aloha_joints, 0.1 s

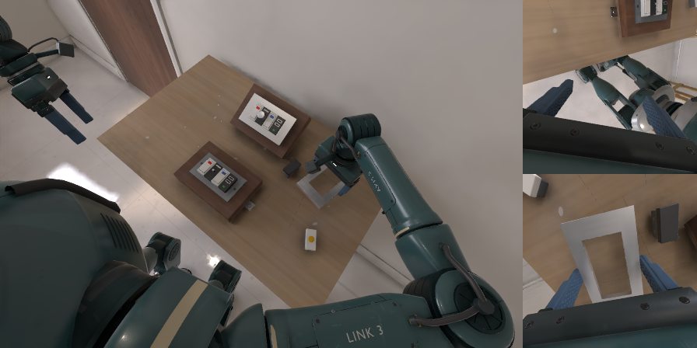R joints 85 61 -94 97 -94 82 -117, 469 -333 62, 0 0 -100, 45 89 0, 87. L joints 84 84 -76 131 -59 82 -170, 290 230 189, -15 -48 -87, -57 -68 47, 110. Torso joints 397. Base. Camera 139 -267 647, 41 16 -90, 40 -92 2
[1.468, 1.457, -1.319, 2.284, -1.033, 1.423, -2.971, 1.00, 1.481, 1.066, -1.645, 1.688, -1.634, 1.424, -2.042, 0.79, 0.397, 0.000, 0.000, 0.000]

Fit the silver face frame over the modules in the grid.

[1.468, 1.458, -1.319, 2.283, -1.033, 1.423, -2.972, 1.00, 1.520, 1.054, -1.618, 1.770, -1.615, 1.487, -1.829, 0.70, 0.397, 0.000, 0.000, 0.000]
